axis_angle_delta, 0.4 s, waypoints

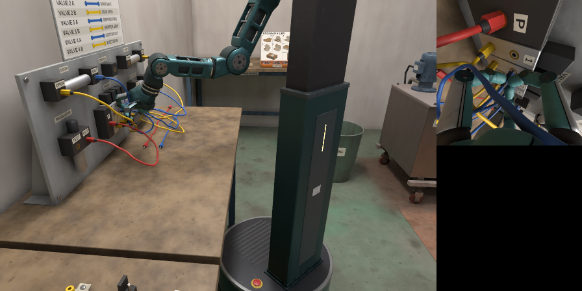R 353 480 957, 82 32 -48, 54 -14 83, 8, tips 0 -15 137, 6 3 134, -14 8 138. Base. Camera -690 864 1290, 71 -56 -42, -62 -78 -2

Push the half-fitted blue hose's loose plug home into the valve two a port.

position: 0.8 0.8 0.3; rotation: 0.75 -0.61 0.25 0.7; gripper: 0.0; thumb: 0.0 1.1 -0.8; index: -0.2 -0.2 -0.3; middle: 1.2 -1.0 -1.1
base: 0.0 0.0 0.0
